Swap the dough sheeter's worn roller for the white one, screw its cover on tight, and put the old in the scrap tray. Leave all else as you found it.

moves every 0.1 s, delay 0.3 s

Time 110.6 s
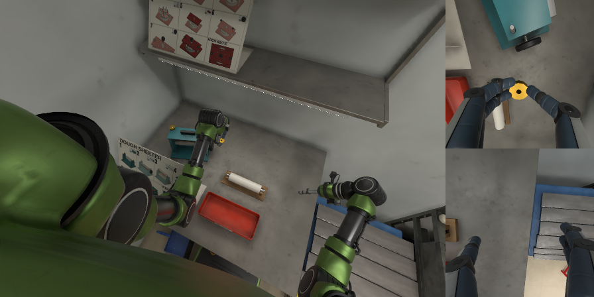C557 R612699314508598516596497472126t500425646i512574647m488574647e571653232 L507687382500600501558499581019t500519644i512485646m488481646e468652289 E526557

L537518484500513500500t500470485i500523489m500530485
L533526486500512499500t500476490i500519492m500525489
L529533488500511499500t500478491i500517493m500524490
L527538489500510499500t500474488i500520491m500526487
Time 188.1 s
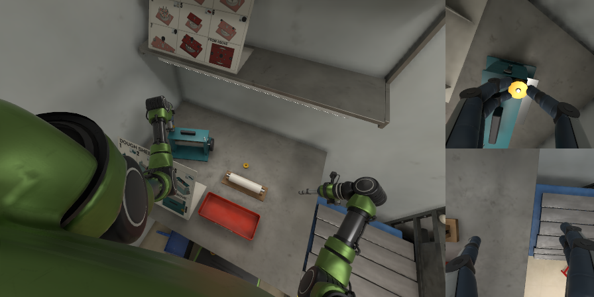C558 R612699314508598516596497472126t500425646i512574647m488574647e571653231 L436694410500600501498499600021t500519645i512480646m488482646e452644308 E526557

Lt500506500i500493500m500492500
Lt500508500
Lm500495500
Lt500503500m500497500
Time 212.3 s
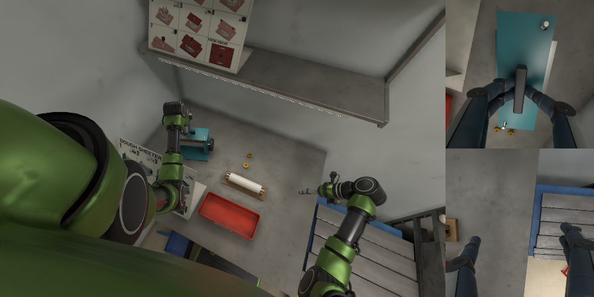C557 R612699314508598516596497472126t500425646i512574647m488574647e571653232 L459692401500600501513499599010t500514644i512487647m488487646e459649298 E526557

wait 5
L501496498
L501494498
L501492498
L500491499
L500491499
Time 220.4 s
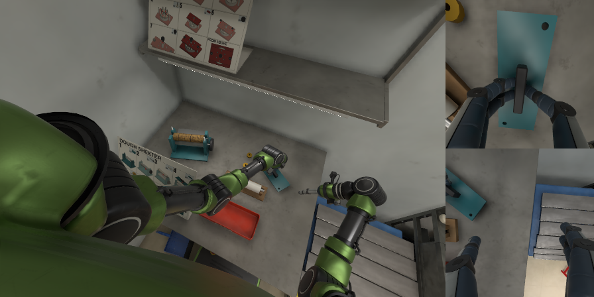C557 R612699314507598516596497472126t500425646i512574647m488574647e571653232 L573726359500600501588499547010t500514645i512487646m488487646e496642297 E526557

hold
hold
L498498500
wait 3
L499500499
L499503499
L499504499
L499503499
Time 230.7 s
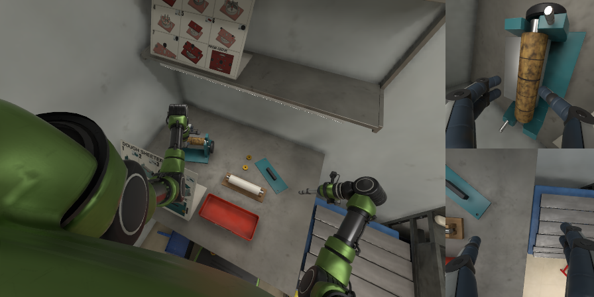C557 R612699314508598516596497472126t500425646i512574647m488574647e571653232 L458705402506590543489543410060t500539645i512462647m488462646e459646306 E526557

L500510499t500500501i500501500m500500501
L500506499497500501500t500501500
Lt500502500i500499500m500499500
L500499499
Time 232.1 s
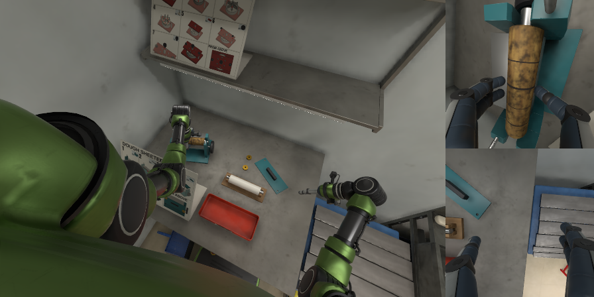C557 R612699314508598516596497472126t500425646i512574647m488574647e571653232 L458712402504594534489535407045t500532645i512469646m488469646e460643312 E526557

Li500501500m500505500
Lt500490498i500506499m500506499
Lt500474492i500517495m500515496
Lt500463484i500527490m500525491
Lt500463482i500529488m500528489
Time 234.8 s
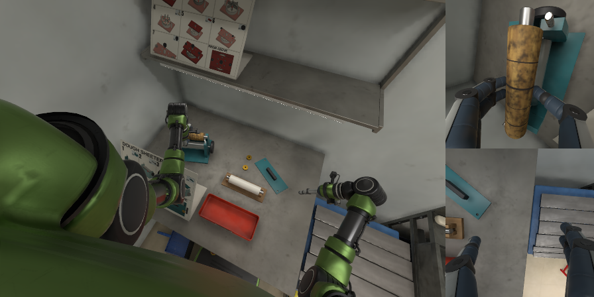C557 R612699314508598516596497472126t500425646i512574647m488574647e571653232 L458700401506588547489547413037t500527644i512473647m488473647e459647302 E526557

hold
L501492498503500500500
L503485497506500500500
L506476495509500499500t500465484i500531487
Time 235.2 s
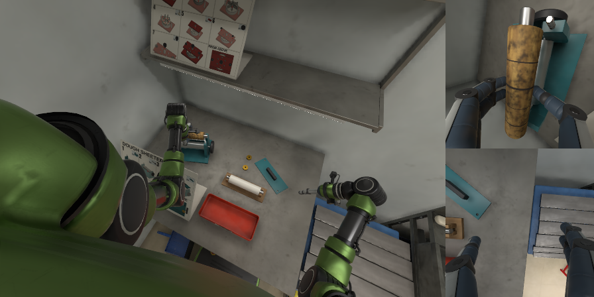C557 R612699314508598516596497472126t500425646i512574647m488574647e571653232 L458699401507587549490549413037t500527644i512473647m488473647e459648302 E526557

L509471493510500499500
L515473489510501499500
L520479486508502499500
L527487482505503499500
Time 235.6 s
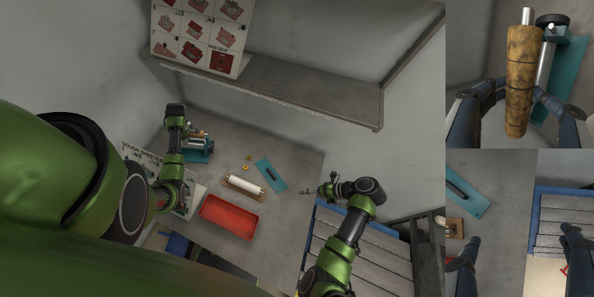C558 R612699314508598516596497472126t500425646i512574647m488574647e571653232 L460693400507583556490556418037t500527644i512473647m488473647e460649297 E526557

L531492480503504499500
L534496478502504499500
L535498476501504500500
L535498476501504500500
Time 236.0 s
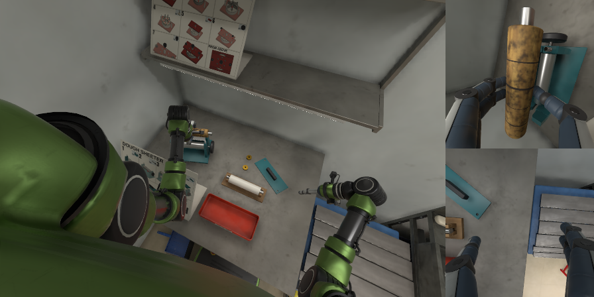C557 R612699314508598516596497472126t500425646i512574647m488574647e571653232 L468687396510578561488562422037t500527644i512473647m488473647e461652290 E526557

L536499476500504500500
L536499476500504499500
L535499476500504499500
L535499476501505500500
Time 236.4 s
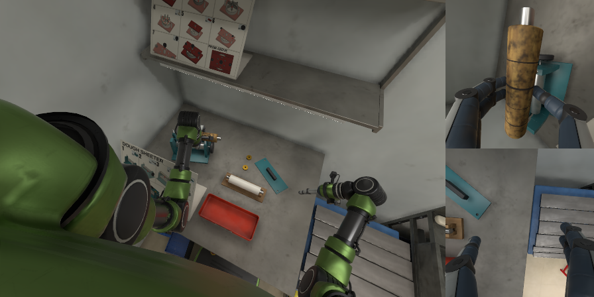C557 R612699314508598516596497472126t500425646i512574647m488574647e571653232 L480687388512578562485563424037t500527644i512473647m488473647e463653283 E526557

L535499476501505500500
L535499475500504500500
L534500474500504499500
L531501474499504500500m500531487
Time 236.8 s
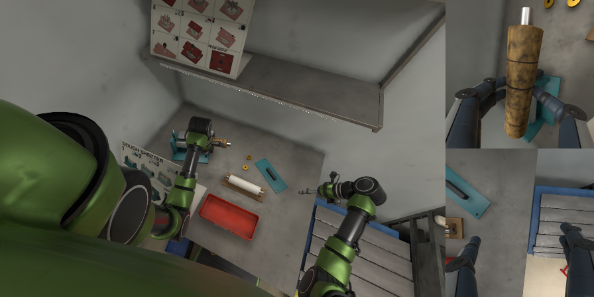C557 R612699314508598516596497472126t500425646i512574647m488574647e571653232 L492687380516577561481563425037t500527644i512473647m488473647e464654277 E526557

L528504472499504500500
L523506470497504501500
L519509466496503501500
L515511464495503501500
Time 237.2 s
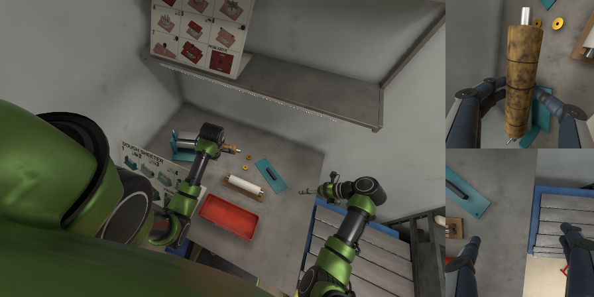C557 R612699314508598516596497472126t500425646i512574647m488574647e571653233 L502688373518578560478563425037t500527644i512473647m488473647e463654274 E526557

L513513462495503501500
L511514462495503501500
L511515462495504502500
L510515462495503502500
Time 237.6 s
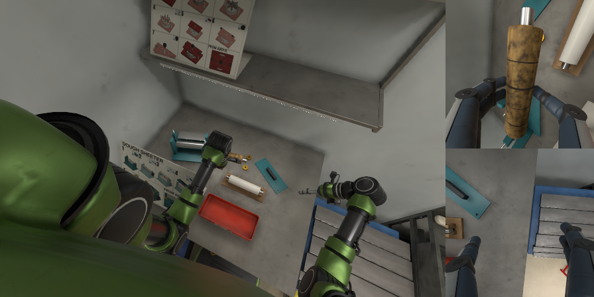C557 R612699314507598516596497472126t500425646i512574647m488574647e571653233 L509692360519581555474559423037t500527644i512473647m488473647e461655268 E526557

L511514462494503502500
L511514462494503502500
L512514463494503502500
L511514462494503502500
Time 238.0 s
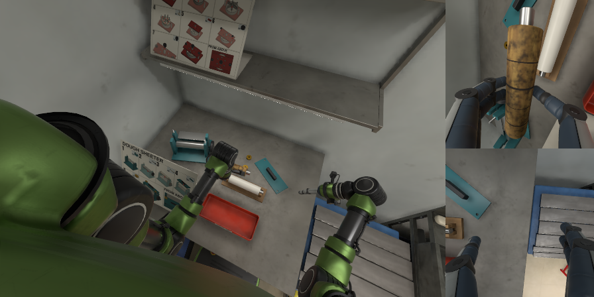C557 R612699314507598516596497472126t500425646i512574647m488574647e571653233 L513698348519585550470553421037t500527644i512473647m488473647e458655263 E526557

L510514462494503502500t500466485
L507514462494503502500
L505515462494503502500
L500515462493502502500
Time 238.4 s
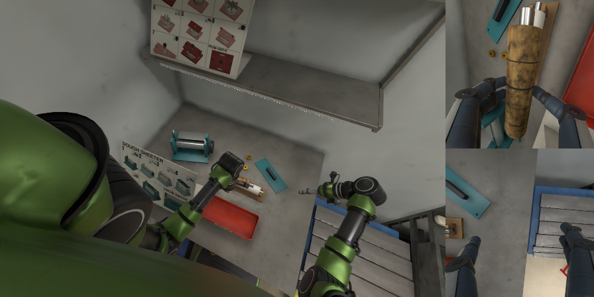C557 R612699314507598516596497472126t500425646i512574647m488574647e571653233 L517703337518588544466548419037t500527644i512473647m488473647e456655261 E526557

L497515463493502502500
L492515463492501503500
L490515463492501503500
L489515463492501503500
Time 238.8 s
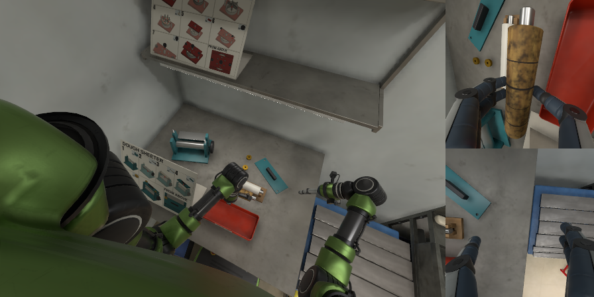C557 R612699314507598516596497472126t500425646i512574647m488574647e571653233 L518709322516592536462540416037t500527644i512473646m488473647e451654259 E526557

L489515464492501503500
L490512469493501503500
L492509476494501503500
L495504485
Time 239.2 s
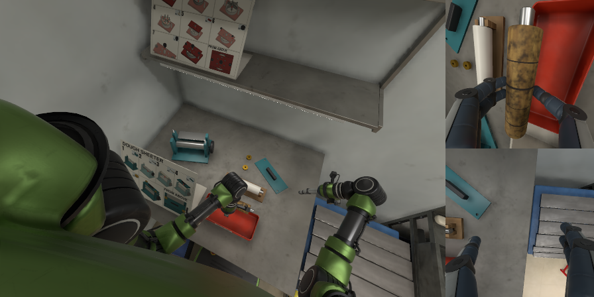C557 R612699314507598516596497472126t500425646i512574647m488574647e571653233 L515715310513595528460531414037t500527644i512473646m488473647e446653256 E526557

hold
hold
hold
L499503498499500500500
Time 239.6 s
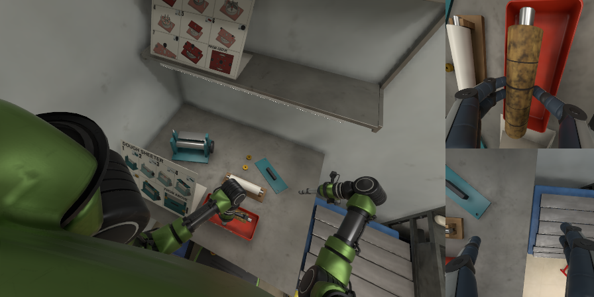C557 R612699314507598516596497472126t500425646i512574647m488574647e571653233 L513717304511597523458525413037t500527644i512473646m488473647e444653255 E526557

L498507497498500500500
L498512497497500501500
L498514497497500502500
L499515498496500502500
L499515498495500502500
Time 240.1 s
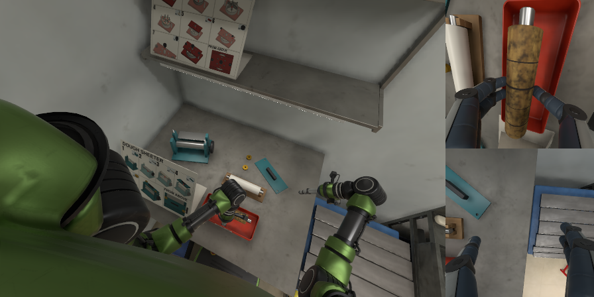C557 R612699314507598516596497472126t500425646i512574647m488574647e571653233 L513719303511597521458524412037t500527644i512473646m488473647e445653255 E526557

L500515498495500502500
L499515498495500502500
L500513499495500502500
L500511500496500502500
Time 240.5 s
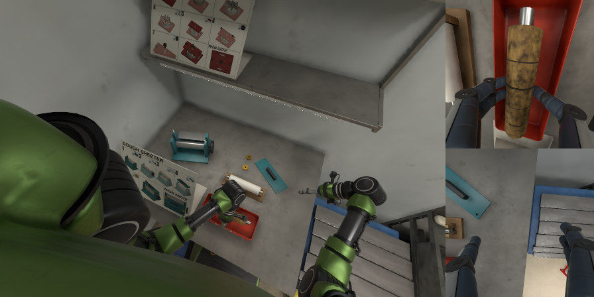C557 R612699314507598516596497472126t500425646i512574647m488574647e571653233 L513725303508598516458518411037t500527644i512473646m488473647e448653257 E526557

L500510500496500502500
L500508500
L499507500498500501500
L499505499
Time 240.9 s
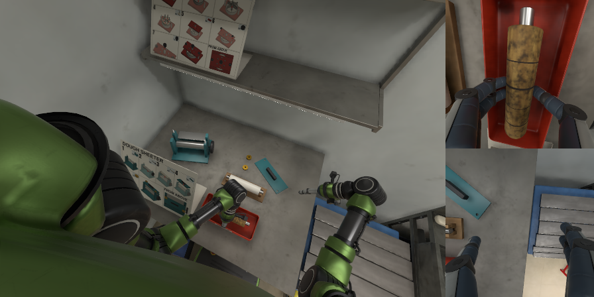C557 R612699314507598516596497472126t500425646i512574647m488574647e571653233 L513730302506599511458512410037t500527644i512473647m488473647e451654259 E526557

L499503499499500501500
hold
hold
hold
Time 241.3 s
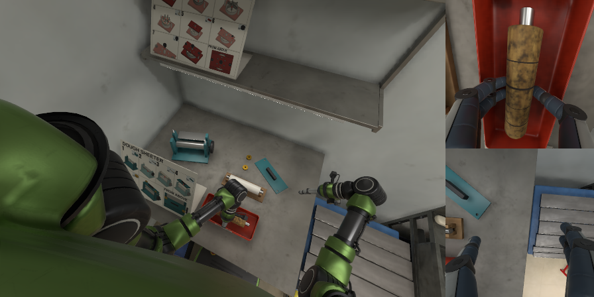C557 R612699314507598516596497472126t500425646i512574647m488574647e571653233 L513733303504600508457509410037t500527644i512473647m488473647e452654260 E526557

L499499499t500482495i500517495m500517495
Lt500499500i500501500m500501500
Lt500501500i500499500m500499500
Lt500502500i500497500m500497500
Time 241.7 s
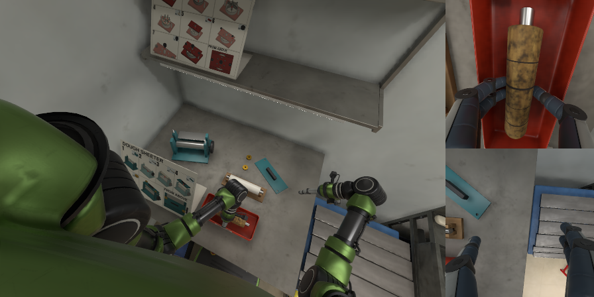C557 R612699314507598516596497472126t500425646i512574647m488574647e571653233 L513733303504600508457509410037t500527644i512473647m488473647e453654261 E526557

Lt500502500i500497500m500497500
hold
hold
Lt500501500i500499500m500499500
Lm500499500
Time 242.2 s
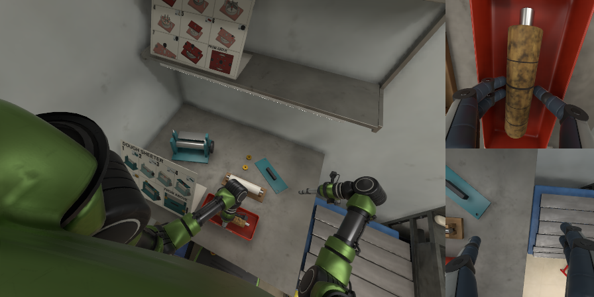C557 R612699314507598516596497472126t500425646i512574647m488574647e571653233 L513733303504600508457509410044t500531645i512469647m488470647e453654261 E526557

hold
hold
hold
L499497499501500499500
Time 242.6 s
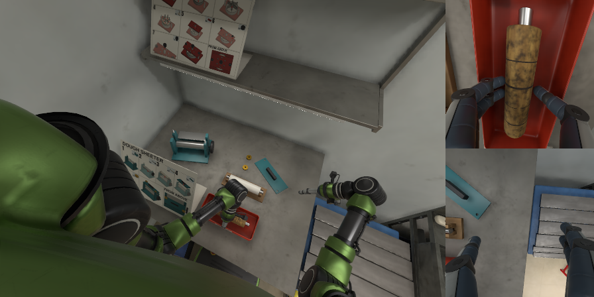C557 R612699314507598516596497472126t500425646i512574647m488574647e571653233 L513733303504600508457509410046t500531645i512468647m488468647e453654261 E526557

L499494499502500499500
L499489498503500498500
L498486498504500498500t500501500i500499500m500499500
L498484498505500497500
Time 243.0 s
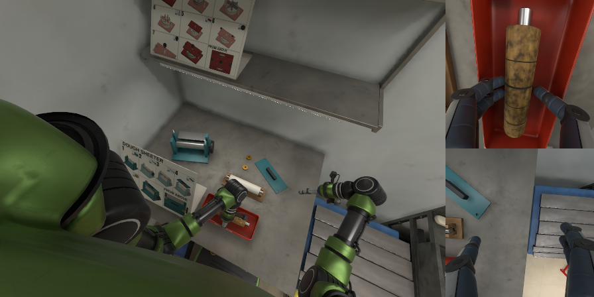C557 R612699314507598516596497472126t500425646i512574647m488574647e571653233 L513732303504600509457510410046t500532645i512468647m488468647e452654260 E526557

L499482499506500497500t500503501i500498500m500498500
L501478500508500496500
L502474503509500496500t500504500i500497500m500497500
L504473507510500496500
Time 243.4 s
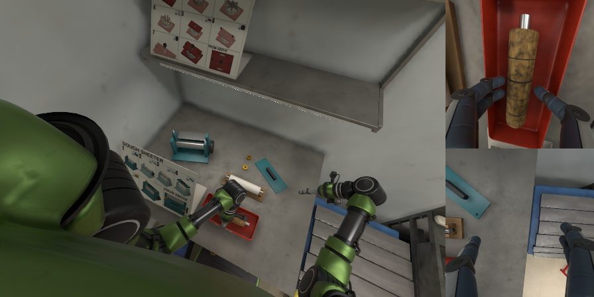C557 R612699314507598516596497472126t500425646i512574647m488574647e571653233 L512727302507599514458516411048t500533645i512467647m488467647e448654257 E526557

L506476512509500496500
L509481517507500497500
L511486522506500497500t500501500i500498500m500499500
L513489527
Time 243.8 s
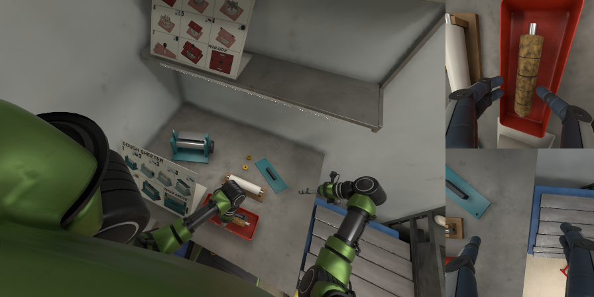C557 R612699315507598516596497472126t500425646i512574647m488574647e571653233 L514718305512596524459527413054t500536645i512465647m488465647e444653255 E526557

L515491529504501498500t500501500m500498500
L516493531t500501500
L516495531503501499500t500502500i500499500
L516496531
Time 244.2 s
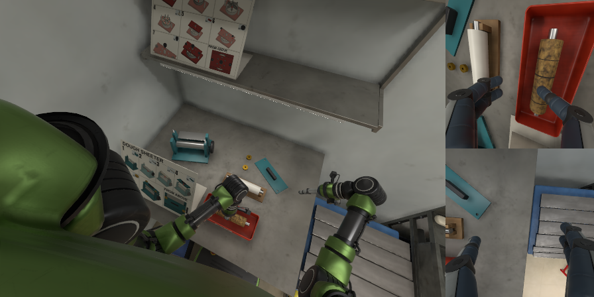C557 R612699315507598516596497472126t500425646i512574647m488574647e571653233 L518714312515595529460532414056t500537645i512464647m488464647e447653257 E526557

L515498530502500499500i500499500m500499500
L516500530i500499500
L516504529500500500500
L516508528499500501500
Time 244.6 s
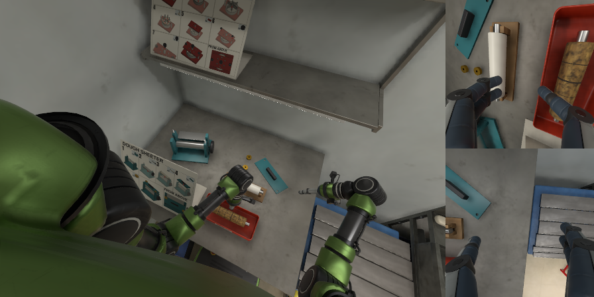C557 R612699314507598516596497472126t500425646i512574647m488574647e571653233 L524713324516594532459535416059t500539645i512463647m488463647e457655264 E526557

L516512527497500501500
L514512523497500501500
L510510517497500501500
L505506510
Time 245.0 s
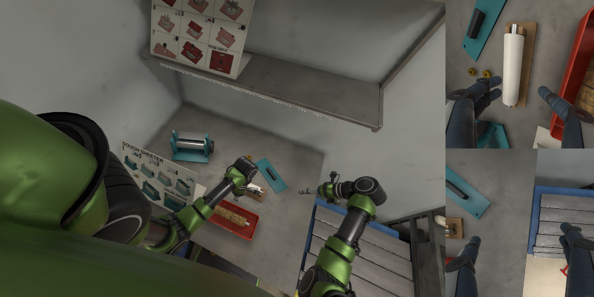C557 R612699314507598516596497472126t500425646i512574647m488574647e571653233 L529715333516594531459535416059t500539645i512463647m488463647e463655269 E526557

L502502504
hold
hold
hold
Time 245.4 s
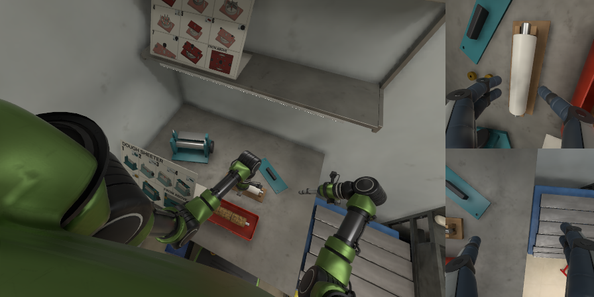C557 R612699314507598516596497472126t500425646i512574647m488574647e571653232 L532718338514595528459531415059t500539645i512462647m488463647e470654276 E526557

hold
L500502500
L500505501499500501500t500499500
L501509502498500501500
L501512503497500502500i500501500m500501500
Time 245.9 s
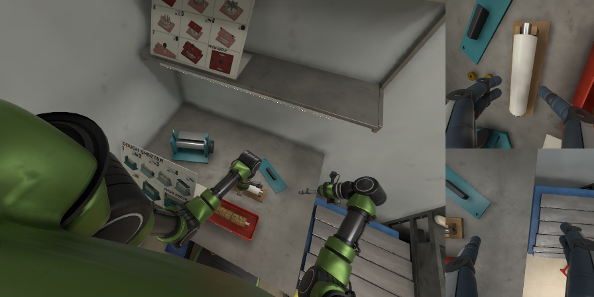C557 R612699314507598516596497472126t500425646i512574647m488574647e571653233 L533718339514595528459532415059t500539645i512462647m488463647e470654276 E526557

L501515503496500502500
L501516504496500502500
L502516504496500502500t500499500
L501515504496500502500
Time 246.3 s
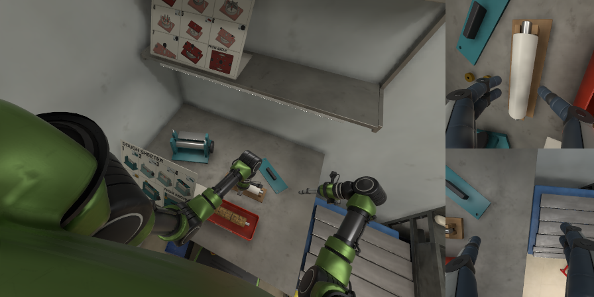C557 R612699314507598516596497472126t500425646i512574647m488574647e571653233 L533721339513596526458529414058t500538645i512463647m488463647e472653278 E526557

L501512504497500501500
L500509502497500501500
L500505501
hold
